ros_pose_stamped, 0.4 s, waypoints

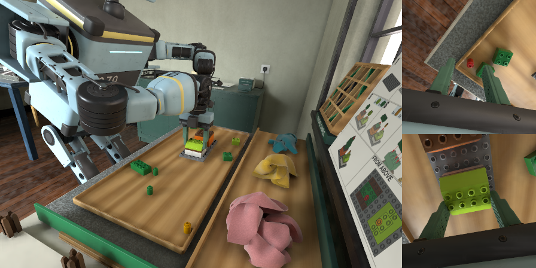R 477 -30 56, 1 2 -100, 100 4 1, 63. L 373 286 93, 0 0 -100, 44 -90 0, 44. Base. Camera 721 -639 373, -32 86 -39, 93 37 7
right_pose: {position: {x: 0.4765, y: -0.0301, z: 0.0564}, orientation: {x: -0.692, y: -0.722, z: -0.007, w: 0.004}}
right_gripper: {position: 0.0626}
left_pose: {position: {x: 0.3733, y: 0.2862, z: 0.0932}, orientation: {x: -0.974, y: -0.228, z: 0.001, w: 0.001}}
left_gripper: {position: 0.0436}
base: {forward: 0.0000, left: 0.0000, turn_left: 0.000}

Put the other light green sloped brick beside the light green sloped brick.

right_pose: {position: {x: 0.4749, y: -0.0300, z: 0.0570}, orientation: {x: -0.692, y: -0.722, z: -0.005, w: 0.002}}
right_gripper: {position: 0.0746}
left_pose: {position: {x: 0.3725, y: 0.2860, z: 0.0937}, orientation: {x: -0.974, y: -0.228, z: 0.000, w: 0.001}}
